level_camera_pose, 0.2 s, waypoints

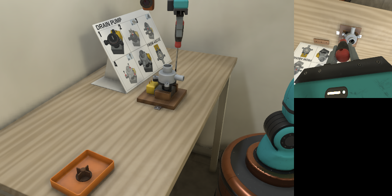R 115 269 1004, 0 100 1, -6 1 -100, 32. Camera 526, 0 48 88, 100 0 0
R529567501500600501494501400032

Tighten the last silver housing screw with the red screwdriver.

R528567502500600501556501417022
